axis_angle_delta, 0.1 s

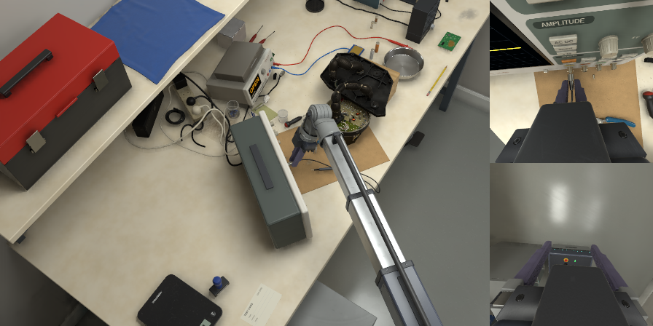R 650 34 48, 0 0 -100, 0 -100 0, 80. L 471 838 62, -29 21 -93, 60 80 0, 12. Camera -327 324 1580, 39 36 -85, 58 -81 -8

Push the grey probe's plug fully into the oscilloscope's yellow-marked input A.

right position: 0.0 0.0 0.0; rotation: 0.94 -0.34 -0.03 0.1
left position: -0.4 0.2 -0.1; rotation: 0.60 0.57 0.57 0.1; gripper: 0.0
